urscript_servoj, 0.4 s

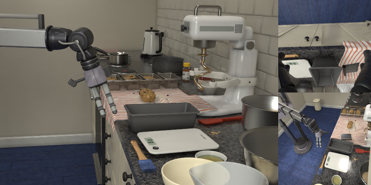R joints -26 127 175 7 -71 -109, 810 407 78, 24 24 -94, -70 71 0, 126, tips 18 -101 128, 18 100 130, -18 100 130, -18 -100 130. Torso joints 890. Camera 1545 -499 426, -54 81 -24, 83 56 2
servoj([-0.4612, 0.127, 0.175, 0.1136, -1.2388, -1.9068])
rq_move(0)
set_thumb([0.018, -0.101, 0.128])
set_index([0.018, 0.100, 0.130])
set_middle([-0.018, 0.100, 0.130])
set_ring([-0.018, -0.100, 0.130])
set_torso([0.890])

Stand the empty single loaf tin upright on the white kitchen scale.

servoj([-0.4669, 0.135, 0.182, 0.1116, -1.2384, -1.9007])
set_thumb([0.018, -0.102, 0.127])
set_index([0.018, 0.102, 0.128])
set_middle([-0.018, 0.102, 0.128])
set_ring([-0.018, -0.102, 0.128])
